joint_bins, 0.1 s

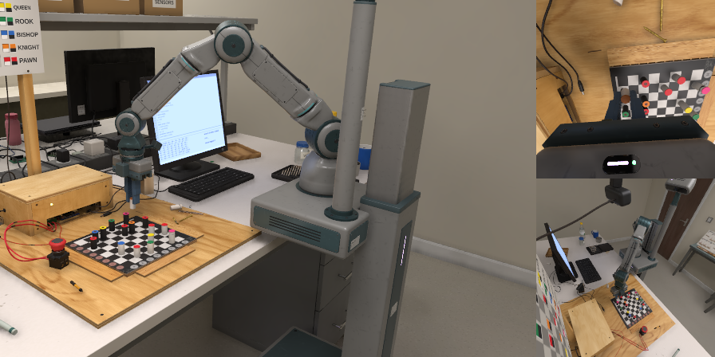R joints -50 43 -11 94 11 44 -57, 471 374 86, 0 1 -100, -100 -2 0, 15. Torso joints 546. Base. Camera -580 1248 622, 53 -78 -33, -82 -57 6

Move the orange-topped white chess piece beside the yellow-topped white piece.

121 123 128 135 127 125 135 1 128 128 128 128
